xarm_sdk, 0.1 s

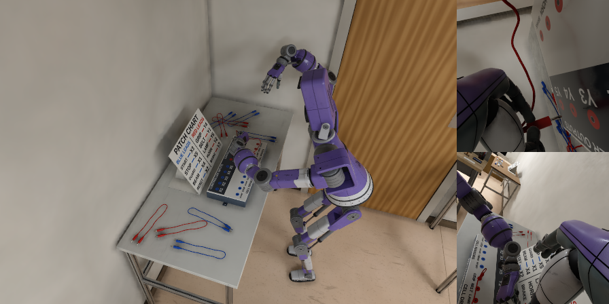R 292 -380 419, 16 21 -96, 58 77 27, 96, tips 15 -12 123, 21 106 124, 4 106 125, -13 107 122. L 484 -326 109, 49 -76 -42, 84 55 -1, 0, tips 18 -35 106, 19 -56 108, 7 -45 63, -11 -43 56. Base. Camera 466 1183 1466, 3 -71 -70, -100 -4 -1
right.set_servo_cartesian([291.9, -379.8, 419.4, 164.4, 0.0, 143.1])
right.set_gripper_position(850)
right.move_thumb(15.1, -12.0, 123.1)
right.move_index(21.1, 105.7, 124.2)
right.move_middle(4.0, 106.3, 125.3)
right.move_ring(-12.5, 106.8, 121.6)
left.set_servo_cartesian([484.1, -325.8, 108.6, -178.9, 65.3, 124.0])
left.set_gripper_position(3)
left.move_thumb(18.1, -34.8, 106.2)
left.move_index(18.7, -55.6, 107.8)
left.move_middle(6.7, -44.8, 63.1)
left.move_ring(-10.7, -42.9, 56.0)
base.move(0.0, 0.0, 0.0)

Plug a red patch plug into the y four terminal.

right.set_servo_cartesian([291.8, -379.6, 419.2, 164.4, 0.0, 143.1])
right.move_thumb(14.9, -11.9, 123.1)
right.move_index(21.1, 105.6, 124.3)
right.move_middle(3.9, 106.2, 125.3)
right.move_ring(-12.6, 106.7, 121.6)
left.set_servo_cartesian([484.0, -326.0, 106.3, -179.4, 65.3, 123.7])
left.set_gripper_position(0)
left.move_thumb(18.2, -37.8, 105.1)
left.move_index(19.7, -51.6, 105.8)
left.move_middle(6.7, -44.8, 63.7)
left.move_ring(-10.8, -42.9, 55.9)
